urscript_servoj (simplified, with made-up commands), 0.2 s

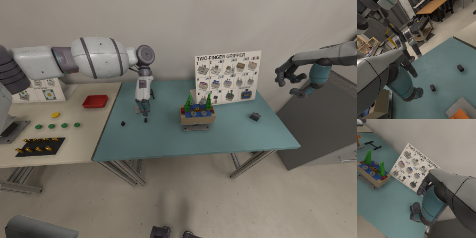R joints 124 77 -84 125 84 -67 25, 614 -297 300, 0 0 -100, 90 43 0, 13, tips 24 34 133, 26 82 135, 9 54 93. L joints 115 50 -101 95 123 -100 -121, 603 263 101, -5 -2 -100, 97 25 -6, 22, tips 22 -28 153, 22 -87 155, 9 -54 92. Torso joints 458. Base. Head 11 51. Camera 202 14 560, 62 12 -77, 18 -98 0
right: servoj([2.1639, 1.3443, -1.4702, 2.1829, 1.4719, -1.1607, 0.4426])
right: rq_move(226)
right: set_thumb([0.024, 0.034, 0.133])
right: set_index([0.026, 0.082, 0.135])
right: set_middle([0.009, 0.054, 0.093])
left: servoj([2.0114, 0.8768, -1.7650, 1.6601, 2.1554, -1.7373, -2.1140])
left: rq_move(208)
left: set_thumb([0.022, -0.028, 0.153])
left: set_index([0.022, -0.087, 0.155])
left: set_middle([0.009, -0.054, 0.092])
set_torso([0.458])
set_base([0.000, 0.000, 0.0000])
set_head([0.1852, 0.8849])

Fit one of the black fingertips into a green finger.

right: servoj([2.1619, 1.3444, -1.4716, 2.1819, 1.4711, -1.1593, 0.4414])
right: rq_move(225)
right: set_index([0.025, 0.082, 0.135])
left: servoj([1.9745, 0.8968, -1.7740, 1.6505, 2.1130, -1.7290, -2.1552])
left: set_index([0.023, -0.088, 0.155])
left: set_middle([0.009, -0.055, 0.092])
set_torso([0.459])
set_base([0.000, 0.000, 0.0001])
